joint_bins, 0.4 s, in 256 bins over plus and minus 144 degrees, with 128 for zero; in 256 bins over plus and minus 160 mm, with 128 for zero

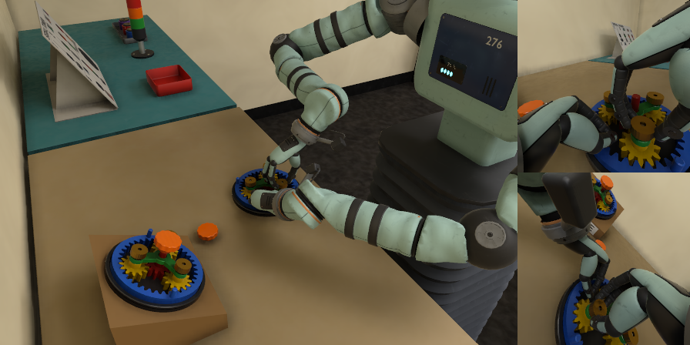R joints 48 49 -67 126 59 -112 129, 399 -142 53, -1 0 -100, 98 -17 -1, 19, tips 8 23 104, 18 55 105, 3 55 105. L joints 49 14 -59 71 86 -40 32, 440 -136 14, -39 -56 -73, -81 58 -1, 0, tips 17 -35 104, 15 -41 103, 5 -37 56. Torso joints 333. Base. Camera 765 490 620, -35 -72 -60, -90 44 0

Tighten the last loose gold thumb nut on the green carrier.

128 128 128 128 128 128 128 104 128 123 128 128 134 128 128 133 128 128 128 128 128 128 128 128 0 128 131 128 128 126 129 128 128 130 128 128 128 128
